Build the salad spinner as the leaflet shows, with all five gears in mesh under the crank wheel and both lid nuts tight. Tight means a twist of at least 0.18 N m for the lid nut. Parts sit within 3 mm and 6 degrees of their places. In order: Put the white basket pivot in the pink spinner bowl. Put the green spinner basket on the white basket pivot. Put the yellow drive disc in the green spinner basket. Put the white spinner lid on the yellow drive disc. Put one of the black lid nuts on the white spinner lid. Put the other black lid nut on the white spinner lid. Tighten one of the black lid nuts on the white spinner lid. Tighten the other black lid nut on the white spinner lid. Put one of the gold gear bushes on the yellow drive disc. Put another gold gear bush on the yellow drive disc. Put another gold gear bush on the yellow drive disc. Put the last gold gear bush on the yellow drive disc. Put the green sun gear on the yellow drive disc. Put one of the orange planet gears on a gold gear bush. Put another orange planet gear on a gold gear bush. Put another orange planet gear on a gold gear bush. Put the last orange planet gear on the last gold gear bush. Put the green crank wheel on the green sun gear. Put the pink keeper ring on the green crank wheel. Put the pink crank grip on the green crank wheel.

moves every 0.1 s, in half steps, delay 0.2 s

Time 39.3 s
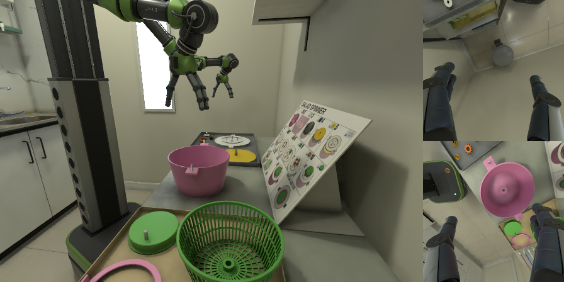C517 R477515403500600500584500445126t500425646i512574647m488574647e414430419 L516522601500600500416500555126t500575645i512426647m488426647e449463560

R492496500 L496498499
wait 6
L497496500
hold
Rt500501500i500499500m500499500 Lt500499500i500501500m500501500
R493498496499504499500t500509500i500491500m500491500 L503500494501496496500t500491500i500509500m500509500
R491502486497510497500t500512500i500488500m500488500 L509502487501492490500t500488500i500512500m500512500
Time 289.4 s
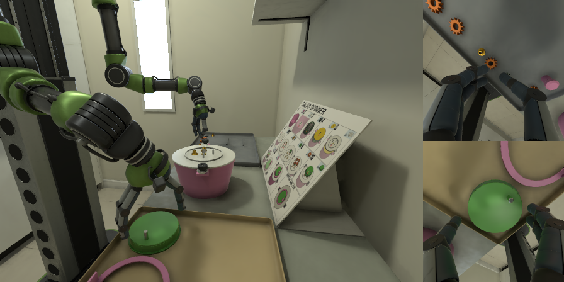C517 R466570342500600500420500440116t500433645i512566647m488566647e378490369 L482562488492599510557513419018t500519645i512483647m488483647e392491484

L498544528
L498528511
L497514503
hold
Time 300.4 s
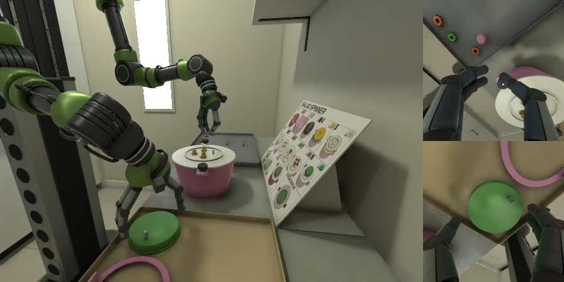C517 R466570342500600500420500440116t500433645i512566647m488566647e378490369 L495543436491599510564513425018t500518645i512483646m488483647e409489476

L507526644503464500500
L505528643501466501500
L505528643500466500500
L505530643500466500500
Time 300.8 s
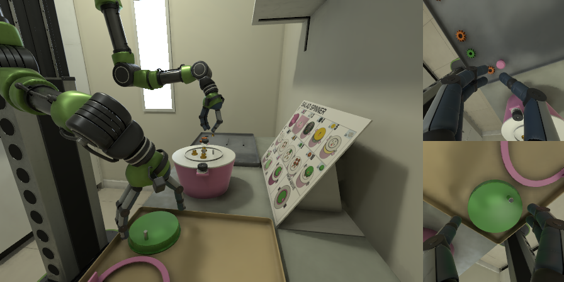C517 R466570342500600500420500440116t500433645i512566647m488566647e378490369 L496547460489599508579514440018t500518645i512483646m488483647e404490481

L507530644501464499500
L507528644503464500500
L507528644503464500500
L505528643503466500500
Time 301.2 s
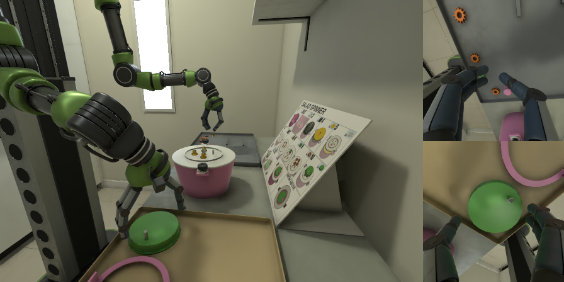C517 R466570342500600500420500440116t500433645i512566647m488566647e378490369 L497553484488599505589513457018t500518645i512483646m488483647e402491484

L505528643501466501500
L505528643501466501500
L507528644501464499500
L507528644501464499500
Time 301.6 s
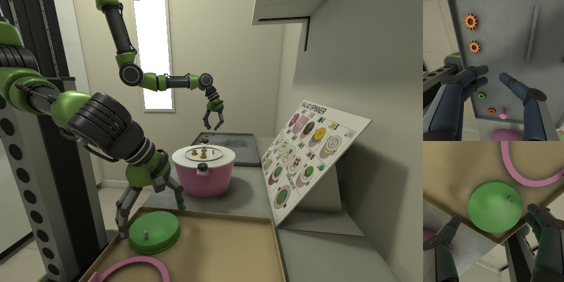C517 R466570342500600500420500440116t500433645i512566647m488566647e378490369 L499557508486599503596514475018t500518645i512483646m488483647e406490487

L505528643501464499500
L505528640501466501500
L505534629501468501500
L504540609503474500500
